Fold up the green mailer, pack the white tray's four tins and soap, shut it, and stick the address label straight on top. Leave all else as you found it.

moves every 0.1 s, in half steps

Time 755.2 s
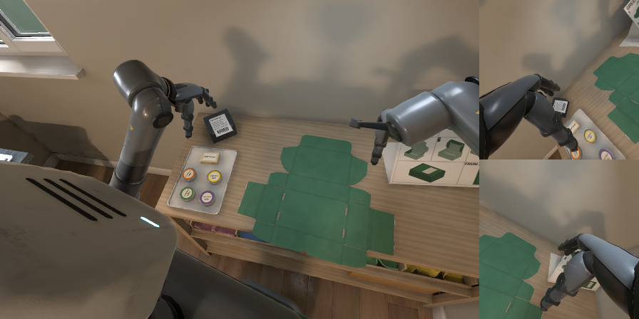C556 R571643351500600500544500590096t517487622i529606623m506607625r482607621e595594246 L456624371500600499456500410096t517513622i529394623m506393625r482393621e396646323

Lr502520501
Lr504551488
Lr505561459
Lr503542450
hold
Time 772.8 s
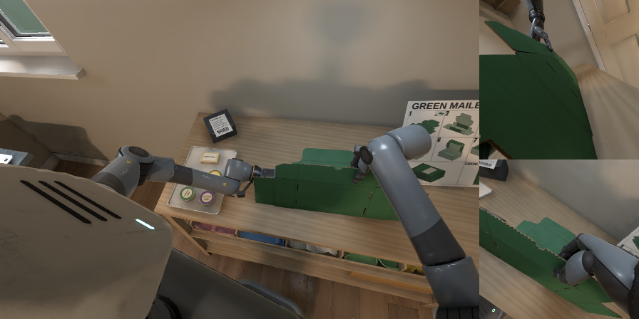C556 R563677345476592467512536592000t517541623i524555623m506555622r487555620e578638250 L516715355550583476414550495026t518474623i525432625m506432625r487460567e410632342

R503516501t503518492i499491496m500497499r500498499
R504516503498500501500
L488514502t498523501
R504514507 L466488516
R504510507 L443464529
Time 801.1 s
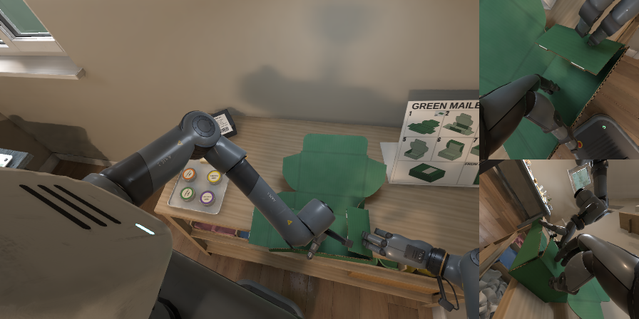C556 R571699304473579556412457518035t517521624i526572625m506572624r487540567e568643204 L531711309478590462457456421096t518514621i529394623m506388623r487460567e461610344

R508508502 Lt500497501
hold
hold
Ri500502500
Ri500501500
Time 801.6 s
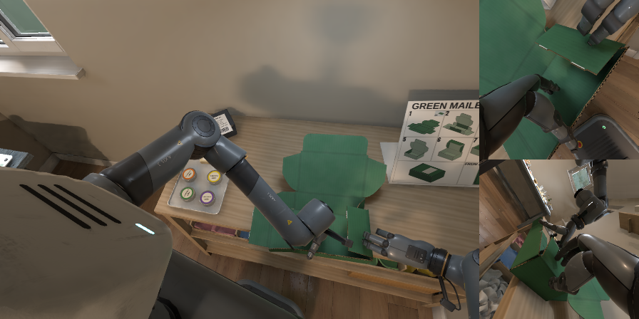C556 R571699304473579556412456518036t517521624i526575625m506572624r487540567e568643204 L531711309478590462457456421096t518514621i529394623m506389623r487460567e461610344

hold
Ri500500501 Lm500490499
Ri500499500
Lt500497502
Lm500490498
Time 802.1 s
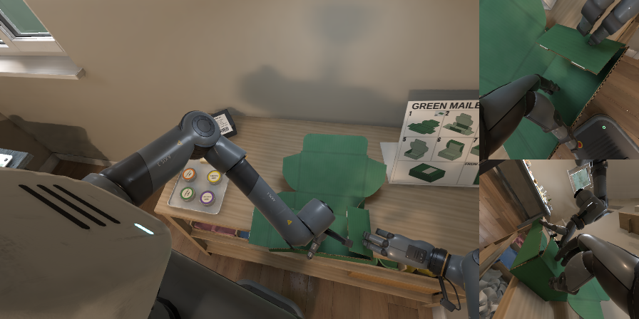C556 R571699304473579556412456518035t517521624i526574625m506572624r487540567e568643204 L531711309478590462457456421096t518513621i529394623m506389624r487460567e461610344

Ri500499500
hold
hold
R510508501i500499500
R516510500 Lt499499500
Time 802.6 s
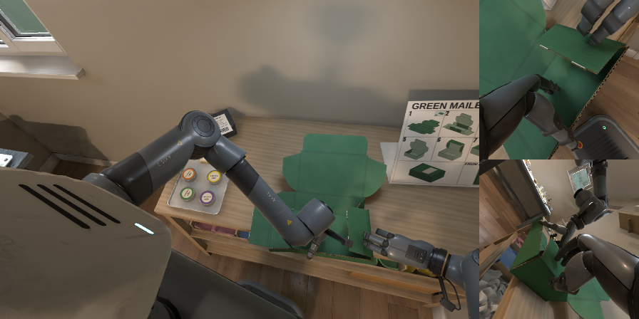C556 R572699304473578556412456518036t517521624i526574625m506572624r487540567e568643204 L531711309478590462456456421096t518513622i529394623m506389623r487460567e461610344

R514508501i500497500 Lm500490497
Lt499499499
Ri500495499
Ri500495499 Lt500499499
Ri500495499 Lt500501499
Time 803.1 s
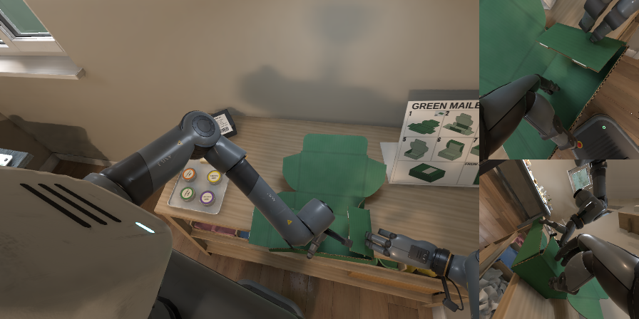C556 R573699304473578556412456518035t517521624i526573625m506572624r487540567e569643205 L531712309478590462456456422096t517511621i529394623m506389622r487460567e461610344

Ri500495499 Lt500502500
hold
hold
Ri500496500 Lm500490499
hold
Lt501499499
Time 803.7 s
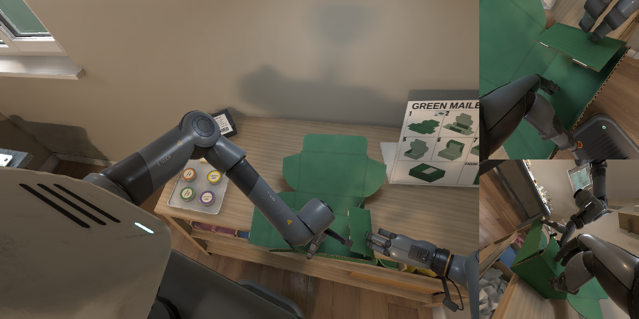C556 R573699304473578556412456518034t517521624i526571625m506572624r487540567e569643205 L531711309478590462456456422096t517513621i529394623m506389623r487460567e461610344

hold
Lt501498499
Lt500500501
Lt500501501
Ri500497500
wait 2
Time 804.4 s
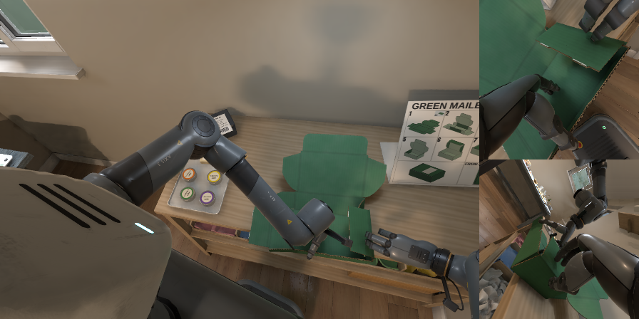C556 R573699304473578556412456518035t517521624i526572625m506572624r487540567e569643205 L531711309478590462456456422096t518513621i529394623m506389623r487460567e461610344

hold
hold
hold
hold
Ri500498499
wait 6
Ri500497500
hold
hold
hold
hold
hold
L495482496t499495502i500502501m500499501
L493446492t499486502i499507501m500510501e491462516
L499422494i499511501m500520502e492448518
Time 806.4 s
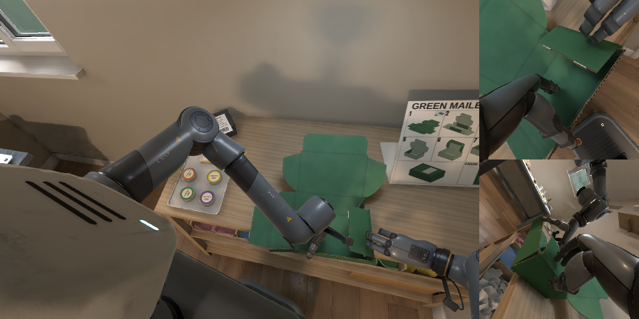C556 R573700304472578555412456518035t517521624i526572625m506572624r487540567e569643204 L530706308477589460457454422096t517508623i529397624m506390624r487460567e460606346

L502420499i499512500e492448515
R502506499i500497500 L514438534497494504500t499495500i500504500m500512500
L527458572498490505500i500504500m500505500
L540466590498488505500t500497500i500501500m500499500
Ri500498500 L543464588500488504500t501485500i499508500m500505500r500500498
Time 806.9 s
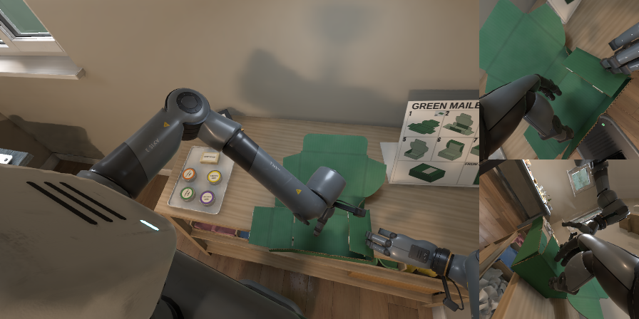C556 R573700304472579555412456518035t517521624i526572625m506572624r487540567e569643204 L535690320478587457463452421073t517497623i528409625m506407625r487460567e458597348

L546462584503488501500t500499500i500501500m500502500r500500499e515484494
L547460582504488500500t500503500m500502500r500500501e520484491
L545458578504488500500r500500501e519484490
L543456579506488499500
L540456583508488498500
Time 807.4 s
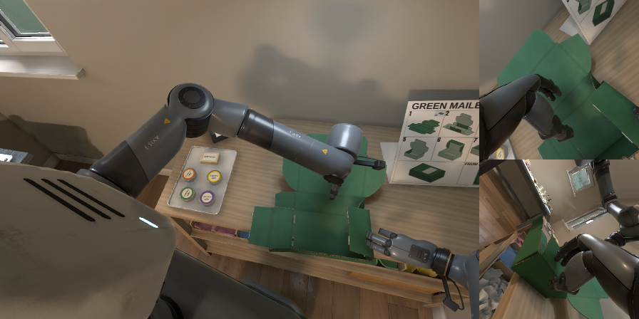C556 R573700304472579555412456518035t517521624i526572625m506572624r487540567e568643205 L547679343482589458473454415070t517496623i528410625m506410625r487460567e463593346

Ri500497499 L538458582507488496500
L535456586509488495500
L532458585511488494500
L529460587511488494500e528492480
L527464588511488492500e527494479
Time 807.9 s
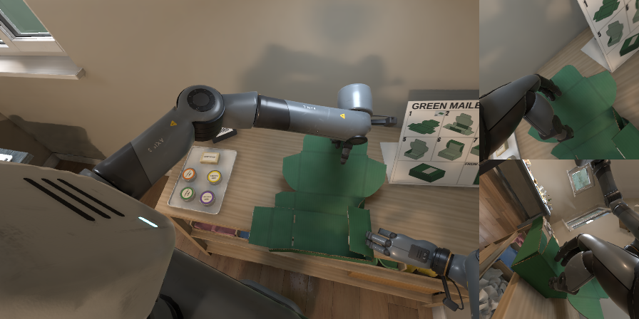C556 R573700304472579555412456518035t517521624i526572624m506572624r487540567e568643205 L557667366490592463482462410070t517496623i528410625m506410625r487460567e469592342

L526468590513488491500
L522484586513490491500
L513528554510492493500
L506564519508494493500
L500564491
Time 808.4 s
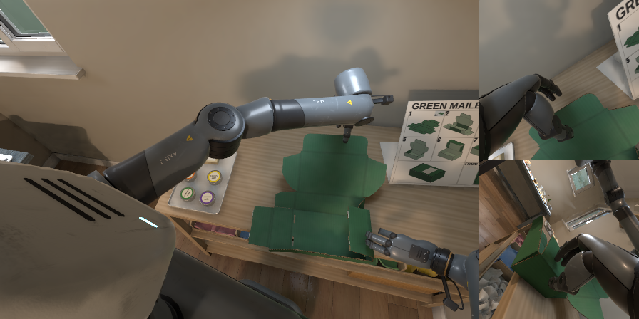C556 R573700304472578556412456518035t517521624i526572624m506572624r487540567e568643205 L562669384500596471487471405070t517496623i528410625m506410625r487460567e477598334

L496544472
L493532463
L492528464e482496521
Ri500497500 L496518480e491494509
L501506493
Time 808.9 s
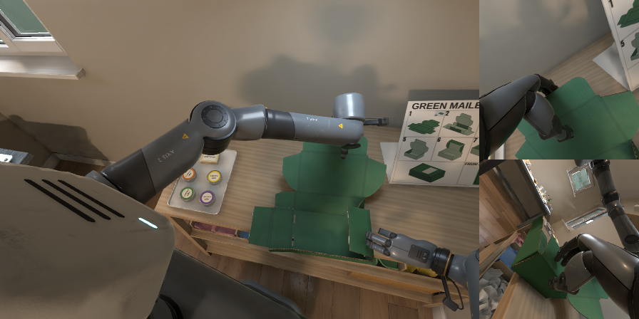C556 R573700304472578556412456518035t517521624i526572624m506572624r487540567e569643205 L560678376501596472487472405070t517496623i528410625m506410625r487460567e472599338

hold
hold
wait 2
L501502502
hold
L501500502
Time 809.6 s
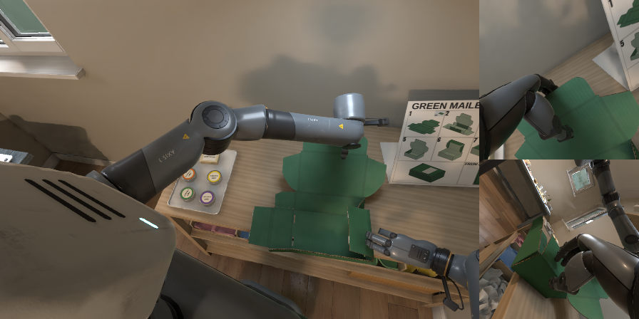C556 R573700304472578555412456518035t517521624i526572625m506572624r487540567e569643205 L560678376501596472487472405070t517496623i528410625m506410625r487460567e473599338

hold
hold
hold
L498480483498502501500
L494460464499502503500
L492452456499502503500
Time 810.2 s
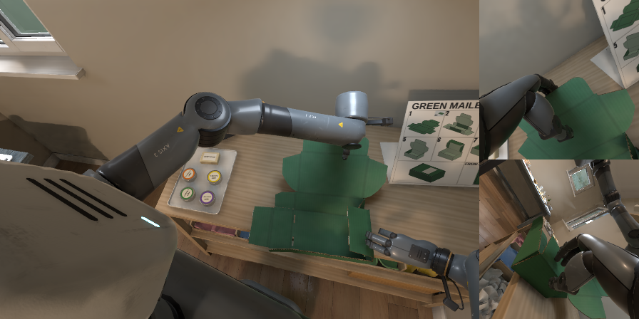C556 R573700304472579555412456518035t517521624i526572625m506572624r487540567e569643205 L559672371499596472486472405070t517496623i528410625m506410625r487460567e470595341

L490456453497502504500
L492458452497504504500
Re500500500 L491462450497504504500e489464508
L490464448497504504500
L490464448497502504500
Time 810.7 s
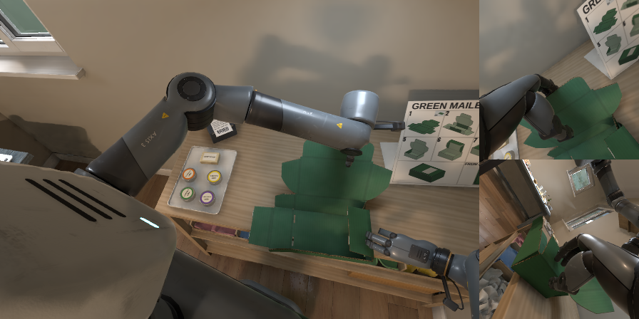C556 R573700304472578555412456518035t517521624i526572625m506572624r487540567e569643205 L556661357496595471485470406070t517496623i528410625m506410625r487460567e465586344

L491468446496502505500
Ri500498500 L492472443496504505500
L491478441497504504500
L490480439497504504500e501478497
L488482440498504505500e502476495
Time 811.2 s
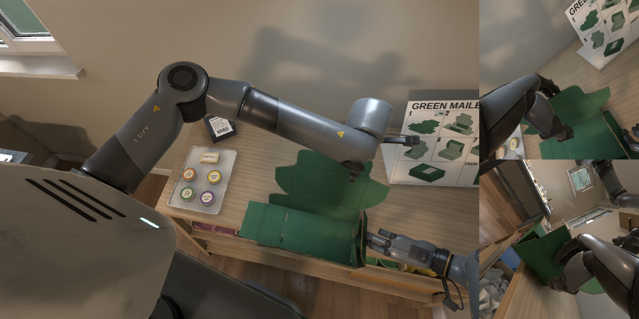C556 R573700304473579555412456518034t517521624i526570625m506572624r487540567e569643205 L554654341492595469483468407071t517496623i528410625m506409625r487460567e464580345

L488486440498502505500e506486494
Ri500502500 L489488438497502504500e504490495
L488492440497504504500e506490494
L492496464
hold
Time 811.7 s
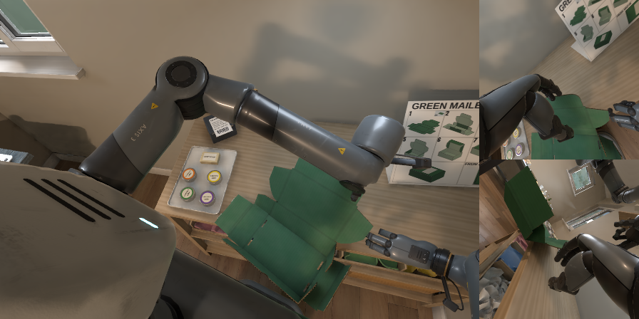C556 R574700304473579555412456519035t517521624i526572625m506572624r487540567e568643205 L551652328489594468482467408071t517496623i528410625m506409625r487460567e465576343

hold
hold
L488472504499510498500t500505500i500495500m500495500
L475446509499520498500t500511500i501491500m500490500
L457460517500528496500t500515499i501486499m500485500
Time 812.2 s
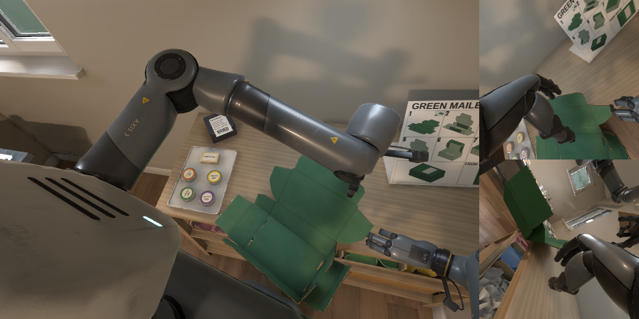C556 R574700304473579555412456519035t517521624i526572625m506572624r487540567e568643205 L548645329486594469472466410086t517505624i528402625m506402625r487460567e461574345

L442490523500534496500
L435508524500536496500i501495499e421492531
L435514524500538496500
L436520521500538496500t500501500m500499500
L435524519499536494500
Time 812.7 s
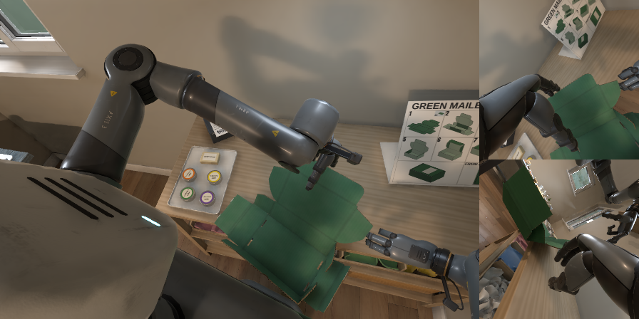C556 R574700304473579555412456519035t517521624i526572625m506572624r487540567e568643205 L530648335481595475441468426096t517513622i529394624m506393625r487460567e440573353

L434528517499536494500
L436532516501536493500
L437536514501536493500
L437540509500536491500e424512498
L436542508500534491500
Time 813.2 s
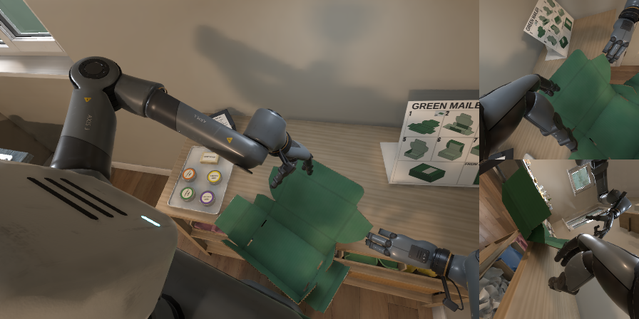C556 R574700304473579555412456519035t517521624i526572625m506572624r487540567e568643205 L512658339481596481417474451096t517513622i529394624m506393625r487460567e418577355

L438544507501534490500
L440548503501536490500
L441552500501536490500
L442554497501534490500
L444556497501534490500
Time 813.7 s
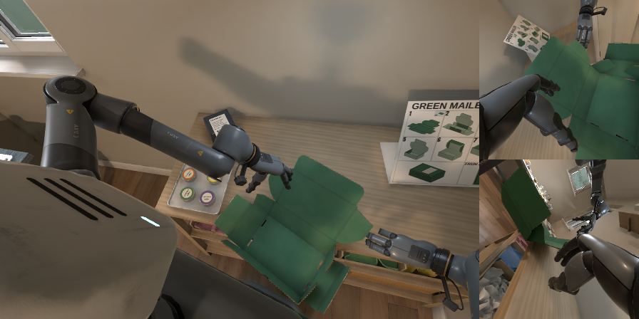C556 R574700304473579555412456519035t517521624i526572625m506572624r487540567e568643205 L496672339486598488403484481096t517513622i529394624m506393625r487460567e399583351

L444558494503534489500
L446560493503534489500
L448562492503534489500
L450564491505534488500
L452566492506534485500
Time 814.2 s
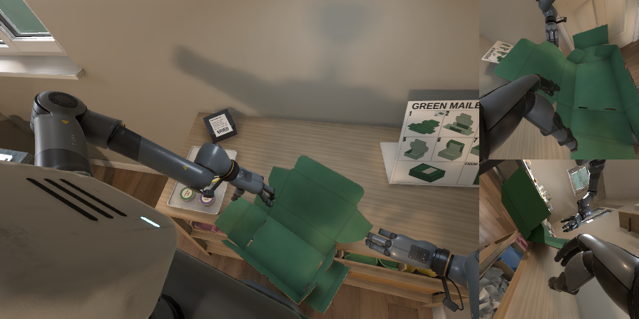C556 R574700304473579555412456519035t517521624i526572625m506572624r487540567e568643205 L482689337494600496401495514096t517513622i529394624m506393625r487460567e389588347

L457570492504534486500
L467580493506528490500
L482584496505520493500
L492576498503512496500
L497560499
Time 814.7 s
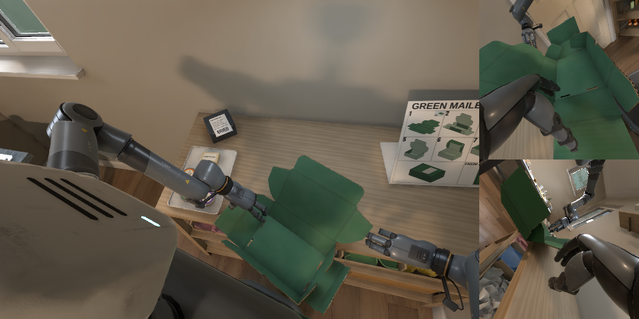C556 R574700304473579555412457519035t517521624i526572625m506572624r487540567e568643205 L476710335502600500406502534096t517513622i529394624m506393625r487460567e391597348

L498548501
L500538500
L500532500
L500530500
L498520501
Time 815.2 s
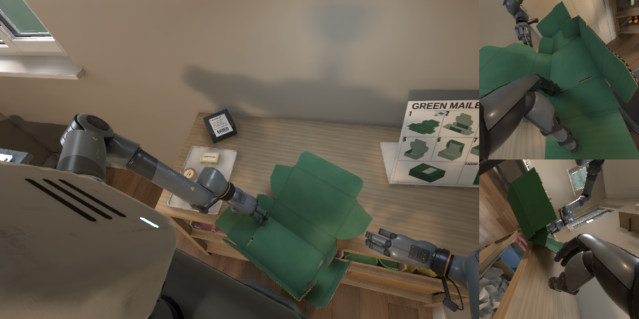C556 R573700304473579555412457519035t517521624i526572625m506572624r487540567e569643205 L477718335503600500406503533096t517514622i529394624m506394624r487460567e393606347

hold
hold
hold
R523498492
R543496483 L499512503499498503500
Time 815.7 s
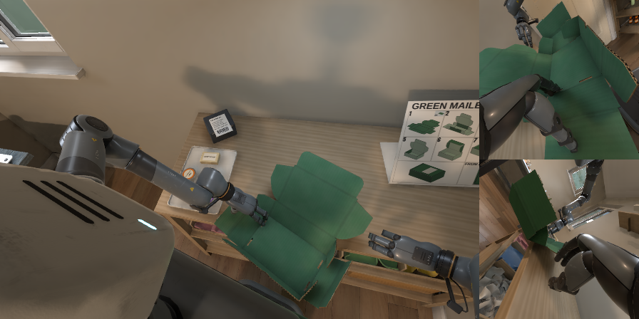C556 R577700303473579555412457519035t517521624i526572625m506572624r487540567e569643205 L477718335503600500406503533096t517514621i529394624m506393624r487460567e393606347

R550494491 L507510512499492503500t501498501m500499501
R548494508 L516510521499488503500
R542496527498504501500 L520510528499484503500
R535498543498510501500e515498533 L521510530499484503500
R527498549498514501500 L521510530502484504500t499495502
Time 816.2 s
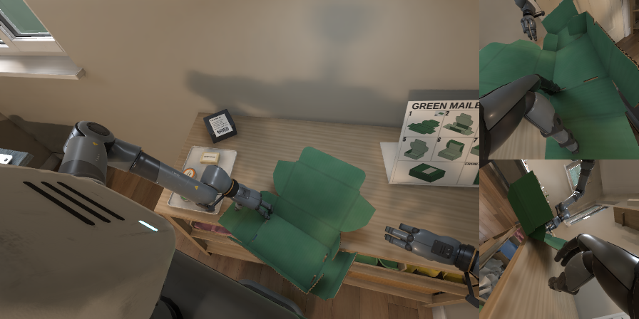C556 R588699308475579556413456523035t517521624i526572625m506572624r487540567e573642212 L481719340503600499403503522096t518516621i529394624m506391624r487460567e392610346

R523498547499514498500 L521510530502484504500
R514500531499508498500 L520510528499482503500t499494502m500503501
L521510530499482503500m500504501
L521510530501484502500t499494502
L520510528501484502500m500505501
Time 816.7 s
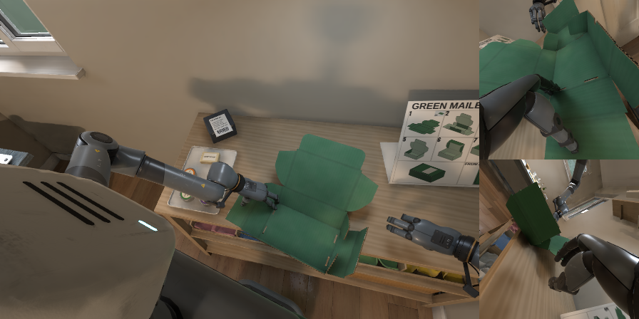C556 R591698313478579557414457528035t517521624i526572625m506572624r487540567e574643216 L488719347503600500400503508096t517515621i529394624m506391624r487460567e392617343

L519510526501484502500t499493502
R499500503 L519510526499484503500m500505501
L516510525499486503500t499492502m500505501
L514510522501488502500t499492502m500506501
L509510516501490502500
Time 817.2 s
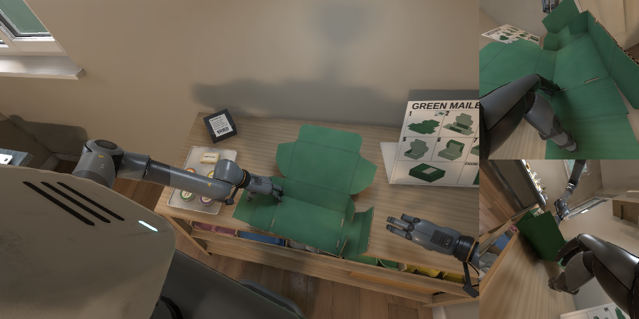C556 R590698313479579557414457528035t517521624i526572625m506572624r487540567e574643216 L493719352503600500400503496096t516514621i529394624m506392624r487460567e393622341

hold
Lt500492503m500505502
hold
hold
hold
Lt501492502
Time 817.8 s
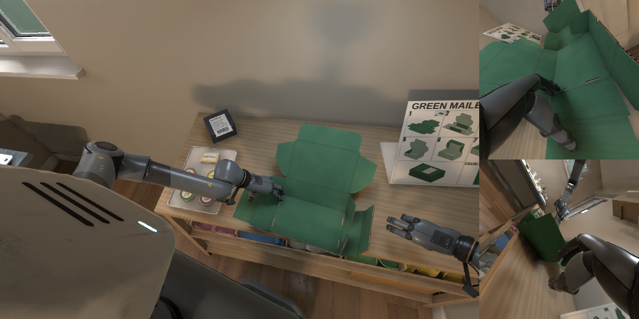C556 R590698313479579557414457528035t517521624i526572625m506572624r487540567e574643216 L493718352503600501400503495096t516513622i529394624m506393625r487460567e393623341

R499500503
hold
hold
Lm500504501
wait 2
R475502495500504500500
R449502489500508500500 Lt501493502
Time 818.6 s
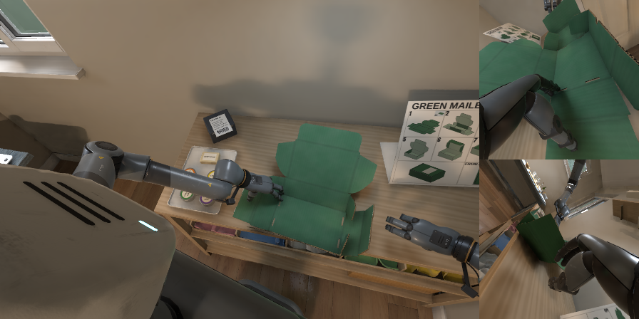C556 R588698313479579557415457529035t517521624i526572625m506572624r487540567e573643213 L493718353503600501400503495096t517513622i529394624m506393625r487460567e393623341

R440500494500508500500
R440498507500506500500
R442494518e489500479
R444490523
R445490525
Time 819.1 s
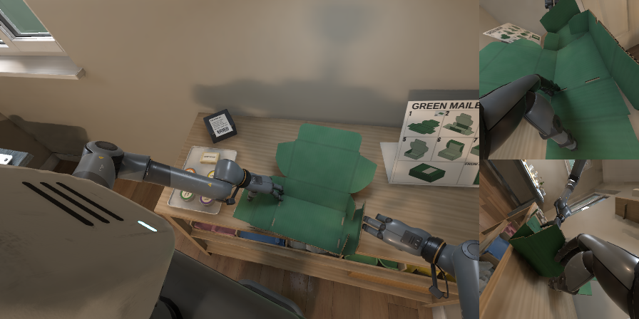C556 R572697314482579558416457533035t517521624i526572625m506572624r487540567e568644205 L493718353503600501400503495096t517512622i529394624m506393625r487460567e393623341

R445492525
R449498523
R453504523 Lt501494501
R459510520
R464512517
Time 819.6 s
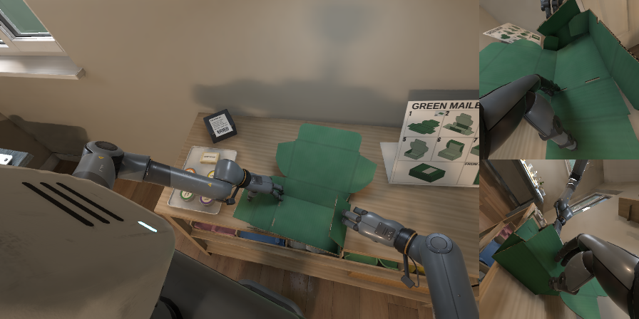C556 R558696320481579558416457532034t517521624i526571624m506572624r487540567e566646205 L493718353503600501400503495096t517512622i529394624m506393625r487460567e393623341

R479510511i500502500 Lt501495501
Lt501496500
Ri500504501 Lt501497500
hold
Ri500504501
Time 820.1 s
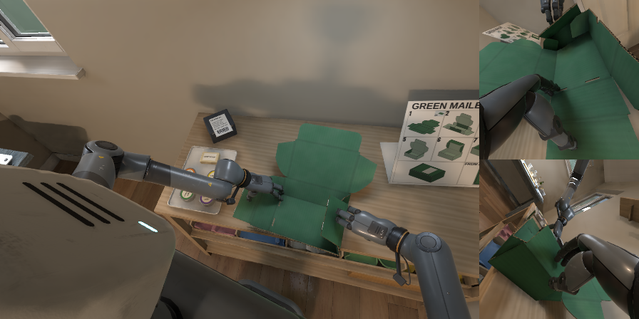C556 R555697321481579558416456532034t517521624i526571625m506572624r487540567e565647205 L493718353502600501400502495096t517512621i529394624m506393625r487460567e393623341

hold
Ri500504500
hold
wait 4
Ri500502501
hold
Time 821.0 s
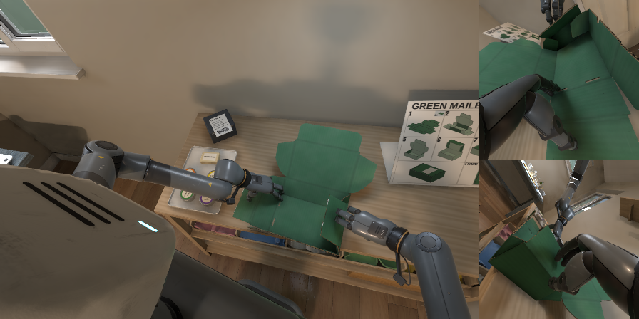C556 R555697321481579558416456532035t517521624i526573625m506572624r487540567e565647205 L493718353502600501400503495096t517512621i529394624m506393625r487460567e393623341

hold
hold
Lt500496501
hold
hold
Lm500503501
Ri500501500
hold
hold
hold
hold
hold
hold
Ri500501500
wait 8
R509504500 L496510502t500493502i500503501m500507501
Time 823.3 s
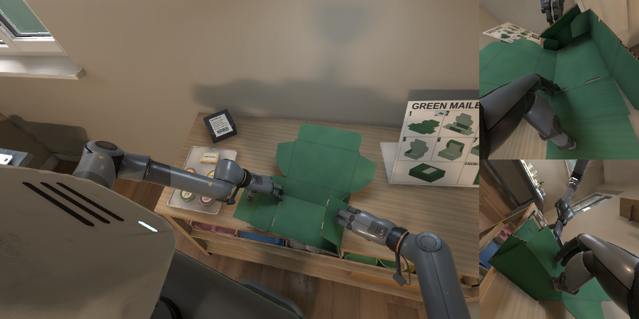C556 R555697321481579558416456532035t517521624i526572625m506572624r487540567e565647205 L493718353502600501400503495096t517512621i529394624m506393625r487460567e393623341

R516508496 L498502501m500508501
R512508498 L497478499
R504504500i500499500 L496450497t500495501m500506500
L497430495t500501500m500499499e484450513
Ri500498500 L504430495498498501500t500504500m500496499e491448516
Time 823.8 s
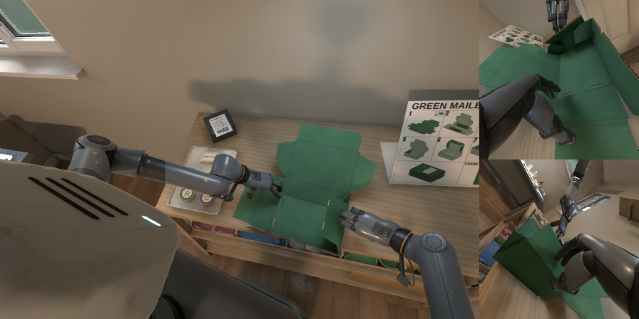C556 R557698320481579558416456532035t517521624i526573625m506572624r487540567e565647206 L492709352502600501400502495090t517505623i529397624m506401625r487460567e390617342

L532436512492490507500e522464524
L564442529486478512500t500502500e552476533
L576442536485472515500
L576440536487472514500
L571436534489472513500
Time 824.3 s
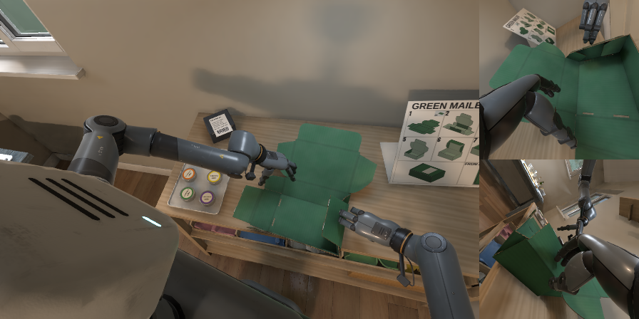C556 R557698320481579558416456532034t517521624i526572625m506572624r487540567e565647205 L507692359493599490403491476096t517509623i529397625m506397624r487460567e403610350

L566436534491470512500
L565434535492468511500
L565436535492468511500
L563438536492468511500
L563442536494468510500e572472507
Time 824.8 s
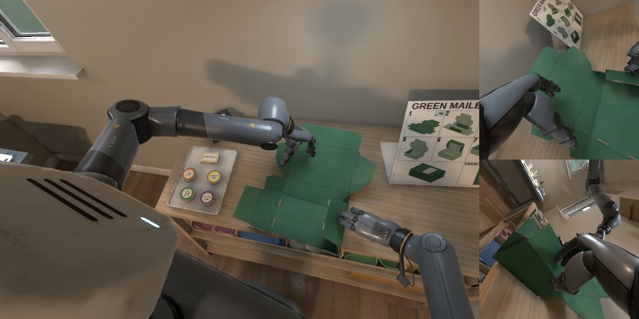C556 R557698320481579558416456532034t517521624i526571625m506572624r487540567e565647205 L524675368487597478417477450096t517509623i529397625m506397624r487460567e422604355

Ri500501500e504496498 L563444536496468509500e574472503
L562450539497468506500e578480496
L563454541497468506500e581482490
L563460541497466506500e582482483
L565466540498466505500e591484475
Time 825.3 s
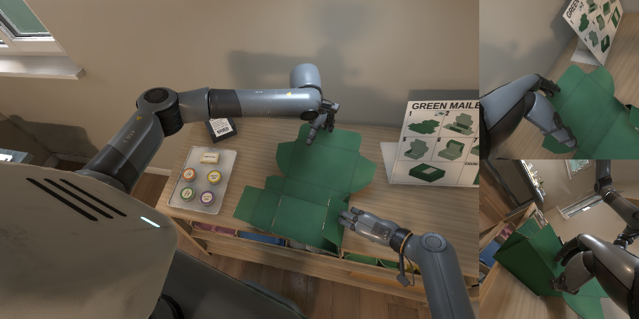C556 R557698320481579558416456532034t517521624i526572625m506572624r487540567e565646205 L542661379488594469438469428096t517509623i529397625m506397624r487460567e444598353

L566474542500468504500e592486464
L561486537499470503500
L554498532499472503500
L539520522501478502500
L519556506503484501500
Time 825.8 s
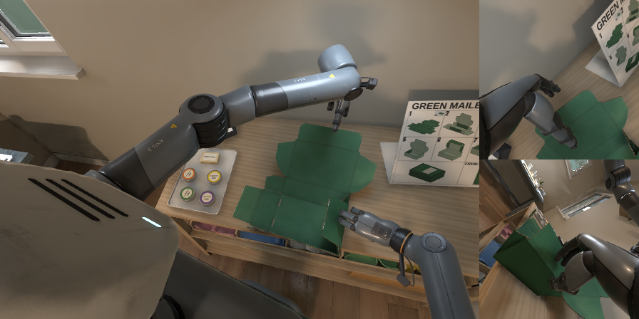C556 R558698320481579558416456532035t517521624i526572625m506572624r487540567e565646205 L558659388494593464461465415096t517509623i529397625m506397624r487460567e470597340

L504572491502490499500
L493556479502496499500
L487538473
L485532467
L486526471
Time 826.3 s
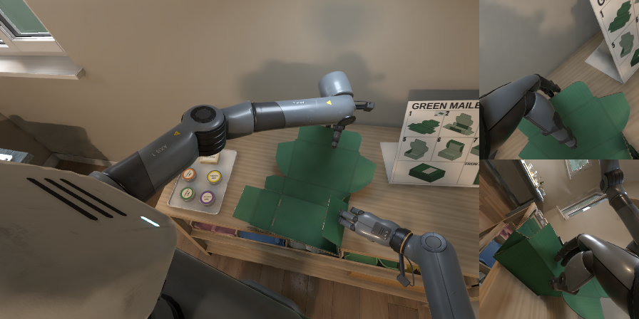C556 R557698320481579558416456532035t517521624i526572625m506572624r487540567e565646205 L556673382496594465465466413096t517509623i529397625m506397624r487460567e466604342

L494512485
hold
hold
hold
R502504499 L495486487e486486512
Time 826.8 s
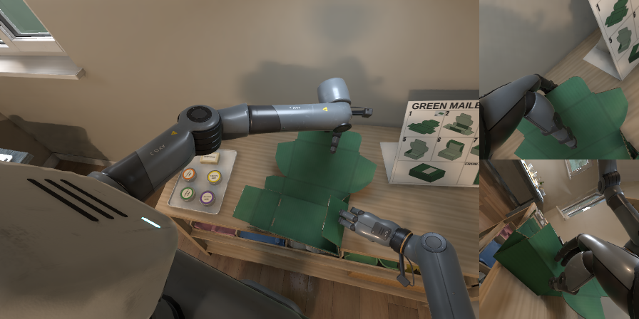C556 R557698320481579558416456532035t517521624i526572625m506572624r487540567e565646205 L555674380496594465465466413096t517509623i529397624m506397624r487460567e464605343

R505508497 L490472473e476480522
R504508498 L486468471499500503500e474482519
L488470470e479482516
L489470467499498503500
Ri500499500 L489472467497498504500
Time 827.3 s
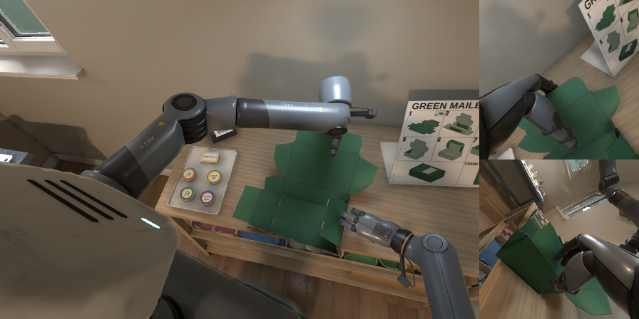C556 R558699320481579558416456532035t517521624i526573625m506572624r487540567e565647206 L552666371494594465466465412096t517509623i529397624m506397624r487460567e457600348

L488472465
Ri500498500 L488474465497500504500
L488476465
L489478467499500503500
L493486479499500503500
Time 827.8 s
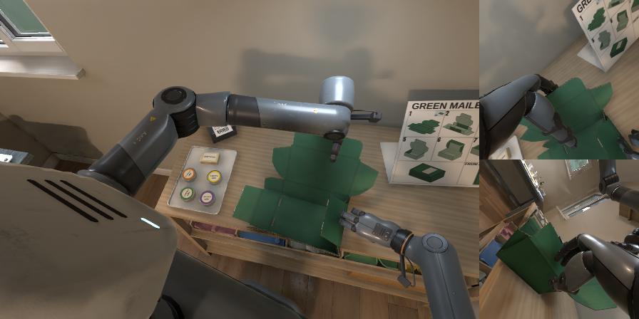C556 R558699320481579558416456532035t517521624i526572625m506572624r487540567e565647206 L549659361492593464468464413096t517509623i529397624m506397624r487460567e453597350

hold
Ri500498499
hold
hold
R502506499
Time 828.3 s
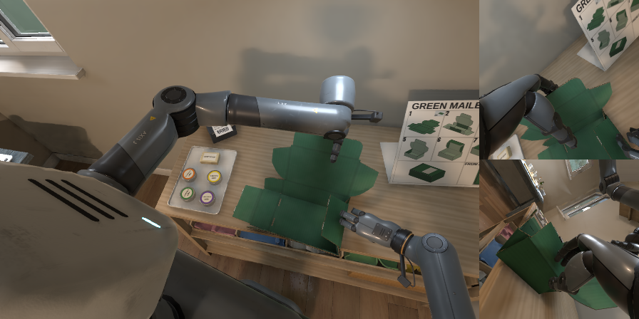C556 R558699320481579558416456532034t517521624i526571624m506572624r487540567e565647206 L549659361492593464468463413096t517509623i529397624m506397624r487460567e453597351

R504510498i500500501 L499498498
R505512497 L494494485499500503500
R507512496i500500501 L490490473
L489488467499498503500
R502508499 L488486465497498504500
